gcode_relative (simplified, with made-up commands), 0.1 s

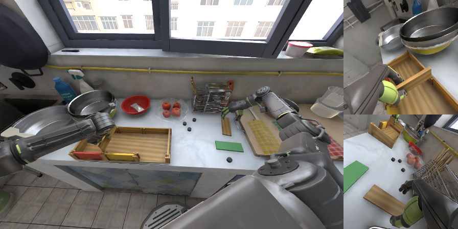R 398 -595 68, 0 1 -100, 63 78 1, 69, tips 15 4 124, 23 89 125, 6 89 125, -10 40 66, -22 39 60. L 550 135 97, 15 -14 -98, -51 -86 4, 3, tips 16 -33 125, 23 -52 125, 7 -51 123, -10 -43 55, -22 -42 51. Base. Head -25 45. Camera 97 -37 613, 64 -30 -71, -42 -91 0

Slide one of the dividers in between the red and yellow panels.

T2 G91 G1 X0.3 Y0.2 Z-1.6 A-0.1 B-0.2 C0.0 S0.0
